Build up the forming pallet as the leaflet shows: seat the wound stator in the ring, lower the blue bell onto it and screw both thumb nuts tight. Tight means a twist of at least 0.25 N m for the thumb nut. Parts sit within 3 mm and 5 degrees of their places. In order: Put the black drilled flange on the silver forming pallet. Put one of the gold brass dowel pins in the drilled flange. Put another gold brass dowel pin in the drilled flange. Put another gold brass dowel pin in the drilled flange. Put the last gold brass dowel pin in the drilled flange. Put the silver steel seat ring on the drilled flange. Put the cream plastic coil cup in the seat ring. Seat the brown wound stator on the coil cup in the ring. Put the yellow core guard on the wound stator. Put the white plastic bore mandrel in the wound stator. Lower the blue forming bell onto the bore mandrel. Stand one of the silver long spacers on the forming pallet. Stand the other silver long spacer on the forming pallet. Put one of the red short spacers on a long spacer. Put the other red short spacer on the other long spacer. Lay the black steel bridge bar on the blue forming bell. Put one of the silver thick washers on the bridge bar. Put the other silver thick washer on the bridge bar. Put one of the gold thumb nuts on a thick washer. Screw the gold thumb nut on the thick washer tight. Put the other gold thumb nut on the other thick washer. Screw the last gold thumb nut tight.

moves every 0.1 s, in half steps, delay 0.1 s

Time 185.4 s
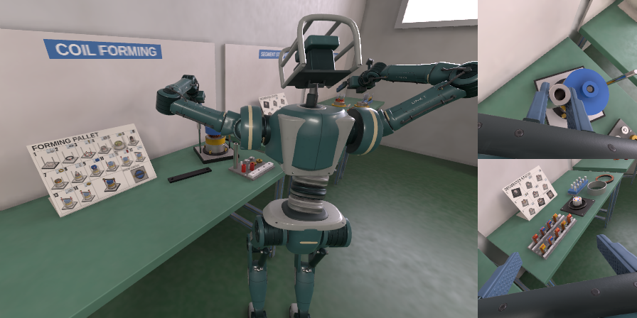C526 R640541545498547588600500503110e673515428 L440578573505576564600501491025e432543464

L498588501e492532499
L497586500e494526499
L497586500e496522501
L497586500e498516507
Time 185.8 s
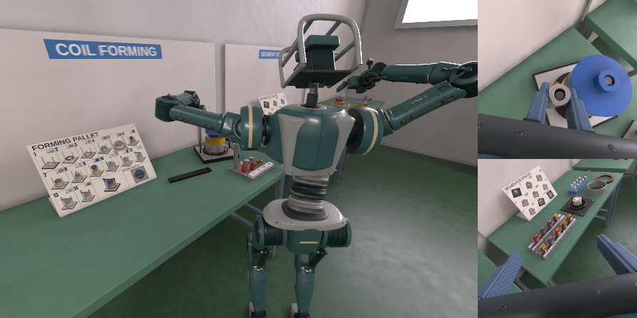C526 R641541545498547588600500503110e673515428 L441597573506576564600500491025e430550463

L497582500e500510513
L498564501e501506512
L498546501e501504512
L498528501e501504507
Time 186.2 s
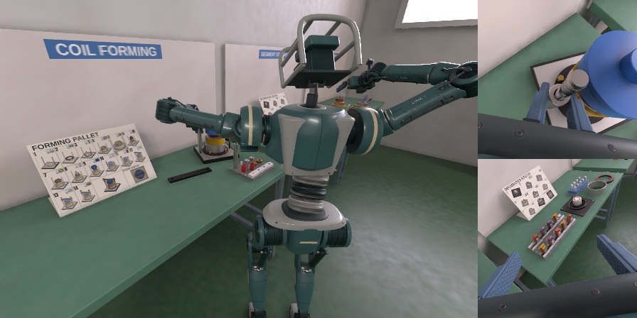C526 R640541545498547588600500503110e673515428 L441613573506576564600500491025e430553465

L497516500
L497506500
hold
hold
L497502502498498501510
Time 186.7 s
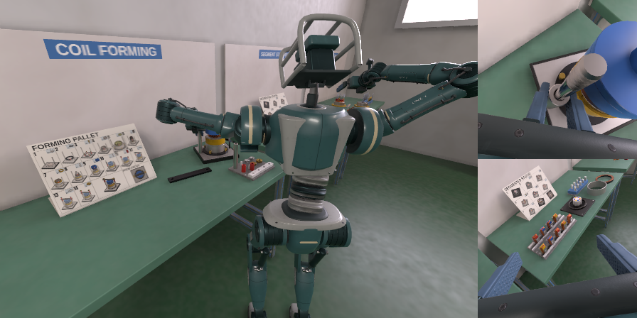C526 R641541545498547588600500503110e673515428 L441616573506576564600500490025e430554466

L497502502498498501508
L500504500
hold
L502490499
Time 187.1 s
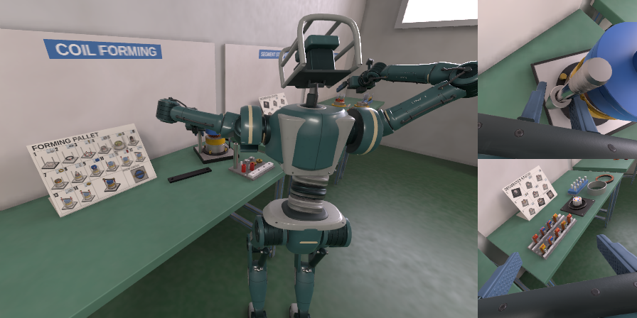C526 R640541545498547588600500503110e673515428 L440616574505577564600501491033e430553466

L500474500
L500456500
L500444500
L502440499
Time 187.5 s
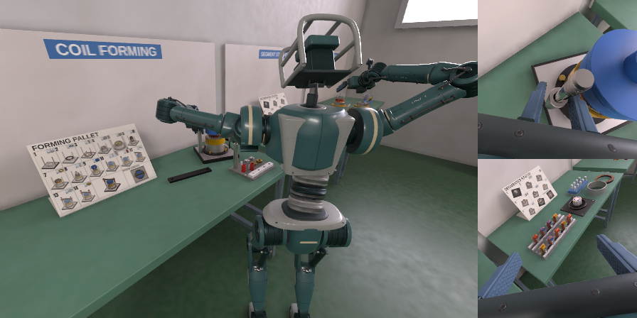C526 R641541545498547588600500503110e673515428 L440611573505577564600501491033e430553465

L502442499
L500434497499502498500
L502414493
L507412487500504500510
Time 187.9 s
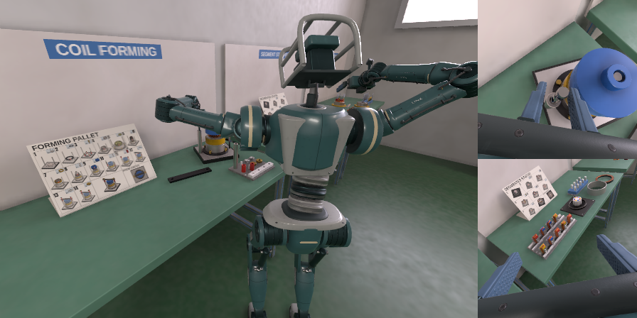C526 R641541545498547588600500503110e673515428 L440598573505577564600501491033e430551463

L513428480500508500500
L521458471497512500500
L531484461496516501500
L551498448497524502500
